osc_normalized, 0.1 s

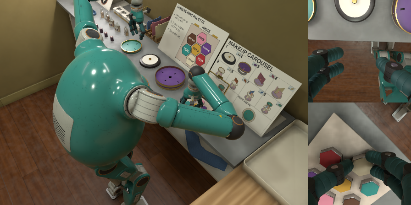R 370 -136 831, -2 3 -100, -73 68 4, 18, tips 0 -17 144, 12 16 145, -12 21 146. L 356 300 1042, -1 1 -100, -1 -100 -1, 42, tips 0 30 145, 12 -29 146, -12 -29 146. Base. Camera -300 -774 1850, 39 56 -73, 81 -58 -1

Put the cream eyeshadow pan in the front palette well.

[0.000, 0.000, 0.000, 0.000, 0.000, 0.000, 0.94, 0.000, -0.044, 0.019, 0.000, 0.025, 0.006, 0.000, 0.044, 0.019, 0.000, 0.000, 0.000, 0.000, 0.000, 0.000, 0.32, 0.000, 0.000, 0.000, 0.000, 0.000, 0.000, 0.000, 0.000, 0.000, 0.000, 0.000, 0.000]
